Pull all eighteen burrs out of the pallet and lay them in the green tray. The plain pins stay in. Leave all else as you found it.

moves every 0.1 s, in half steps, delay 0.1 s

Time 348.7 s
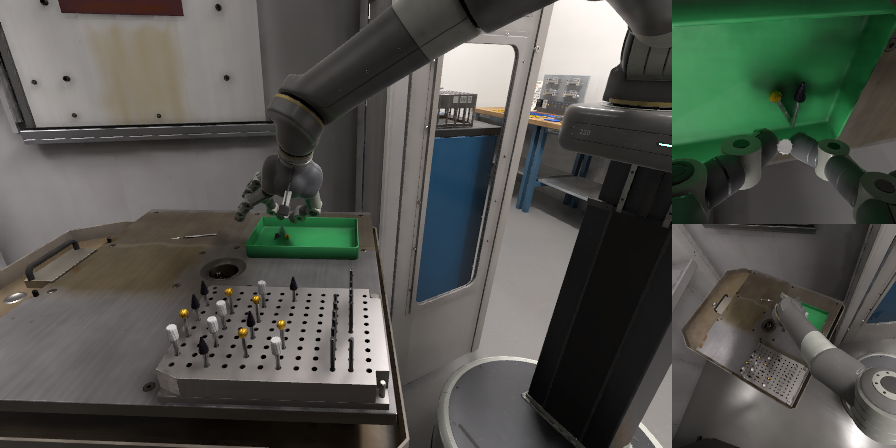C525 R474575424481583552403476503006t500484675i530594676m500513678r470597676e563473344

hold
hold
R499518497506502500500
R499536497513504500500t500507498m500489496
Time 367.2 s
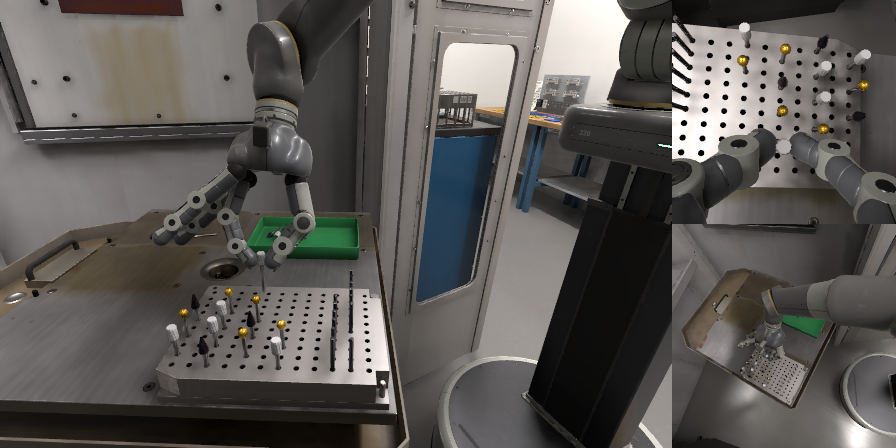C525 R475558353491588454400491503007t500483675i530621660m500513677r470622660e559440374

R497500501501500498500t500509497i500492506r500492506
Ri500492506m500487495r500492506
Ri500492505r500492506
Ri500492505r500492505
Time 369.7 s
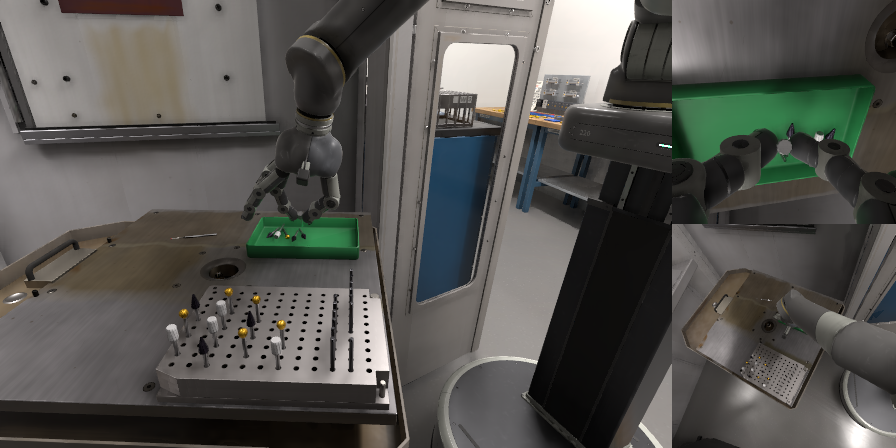C525 R483568408483594529402480505006t500484675i530595676m500513678r470596676e569446352

R513538571535504504500e500590447
R508532554528504504500
R507520534518502502500
R503508516
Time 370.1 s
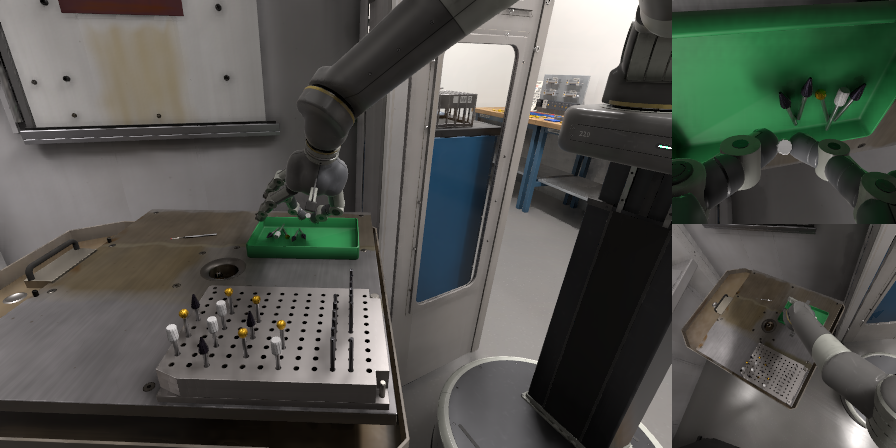C525 R485574421482585549403477504006t500484675i530595676m500513678r470596676e568463341

R501502504
hold
hold
R501518498508502501500
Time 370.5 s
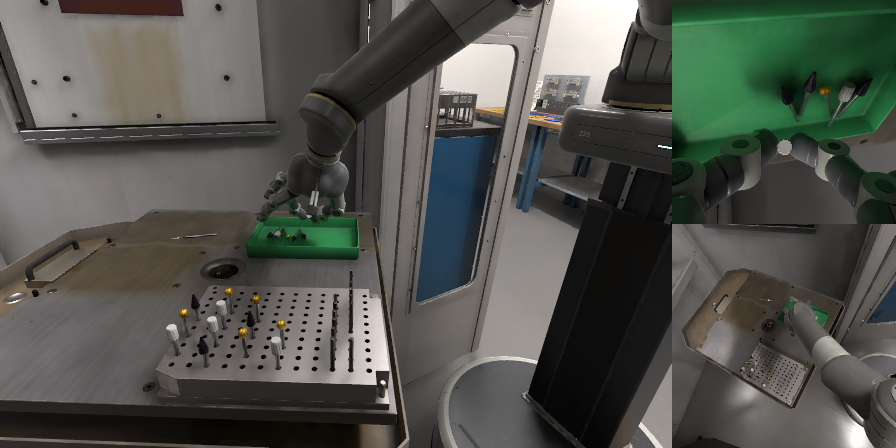C525 R486575423482584552403477503006t500484675i530595676m500513678r470596676e568466340

R503536499515504501500t500506498m500490496r500499500
R501536496511502500500t500502499m500497499
R500522500t500499500m500501500r500501500
Rt500498500m500502500r500501500
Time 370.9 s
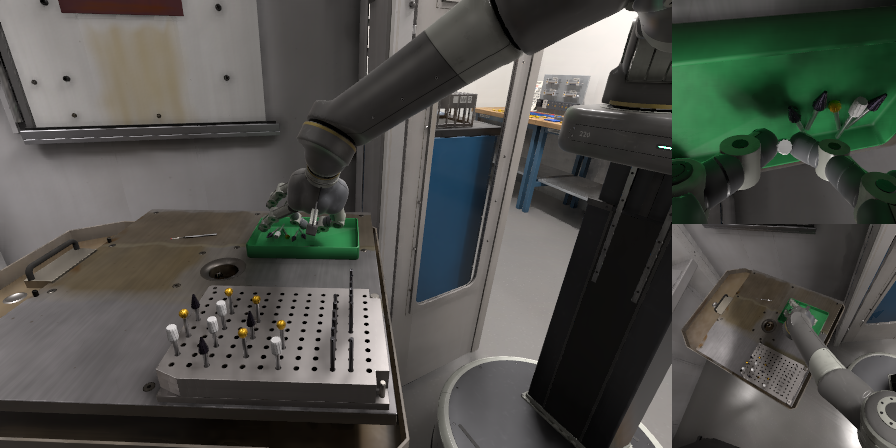C525 R486582423483580558403476503007t500483675i530595676m500514678r470595676e569476336

R500498500498500499500t500497500m500503500
R497474490492500499500t500496500m500504500
R492452480484498498500t500494500i500514492m500506500r500514492
R486440463474496497500i500517491r500517490
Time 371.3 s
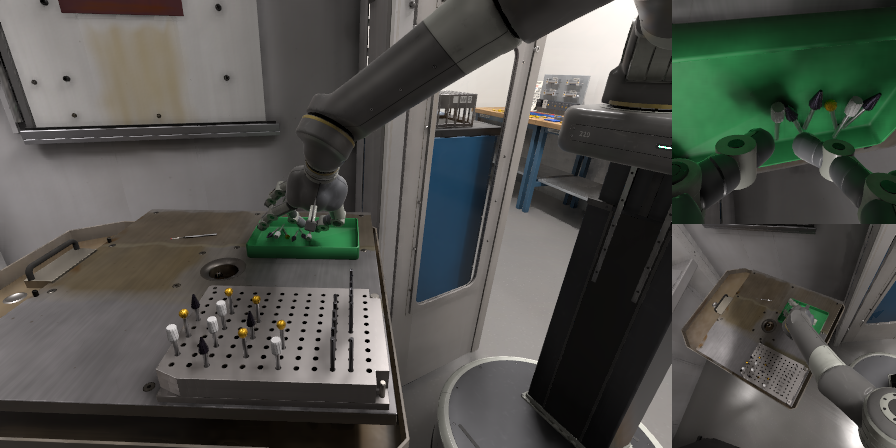C525 R485578422483582554403477504014t500480675i530595676m500518678r470596676e569473337

R480442442465494496500i500517490m500504500r500516490
R477452428463494497500i500515490r500515490
R475462421463494497500i500513490r500512491e496430552
R474472418462494495500i500511492r500510492e491448550
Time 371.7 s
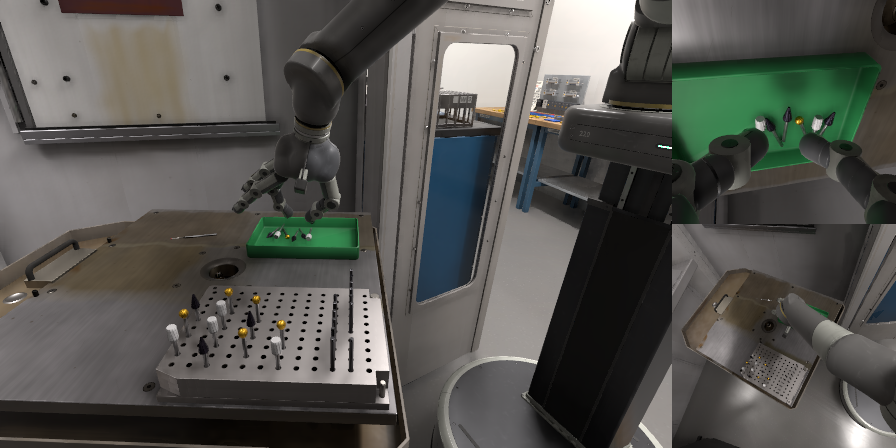C525 R482568410482592535402479505023t500476676i530613666m500522678r470614665e569452347

R472478418462494495500
R470484417461494497500i500503497
R471488415461494497500
R473492414461494497500
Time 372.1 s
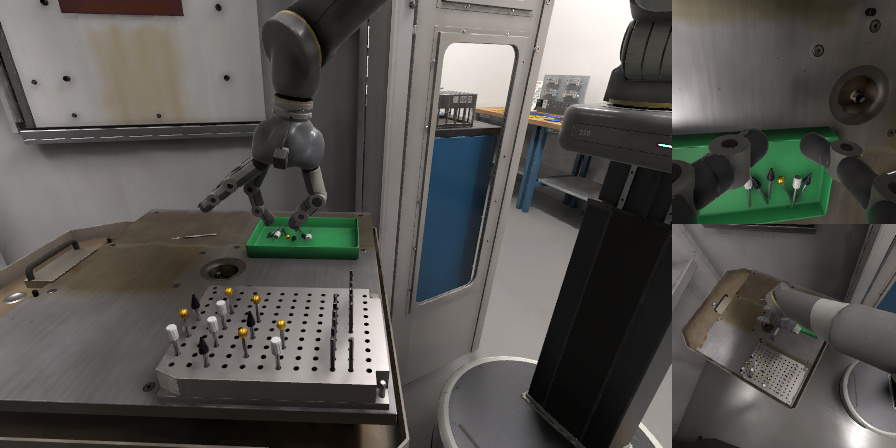C525 R475563389484599504401484505023t500476676i530624658m500522678r470624657e566443358

R473494414461494497500
R471498415461494497500
R470504417461494497500
R470512417461494497500
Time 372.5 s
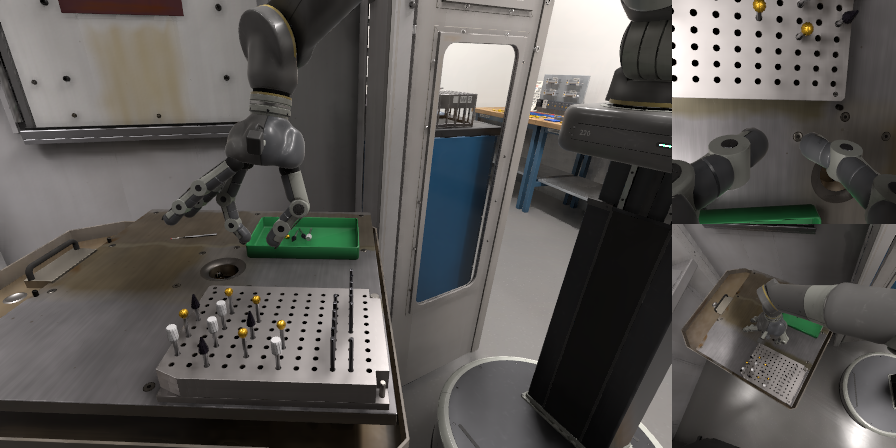C525 R469561370488596476401488505023t500476676i530624657m500522678r470624657e561442368

R471516420461494497500e462542535
R478516437467496497500
R486516457477498498500
R494510476487500500500
